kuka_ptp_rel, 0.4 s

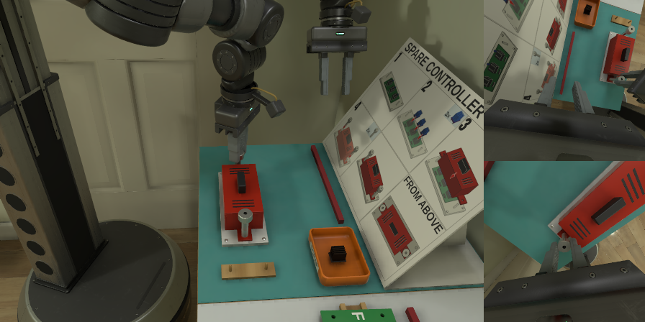R joints 69 2 -102 75 -72 -16 -11, 476 -31 871, 0 0 -100, -12 -99 0, 23. L joints 71 20 -80 67 -63 -6 -118, 643 95 983, 17 -40 -90, -92 -38 0, 33. Torso joints 888. Base. Camera 683 -672 1354, -24 76 -60, 95 31 2

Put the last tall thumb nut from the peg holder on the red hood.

R: PTP_REL {A1 0.00, A2 0.13, A3 0.01, A4 0.22, A5 0.17, A6 -0.17, A7 46.54}
R: GRIP(0.0)
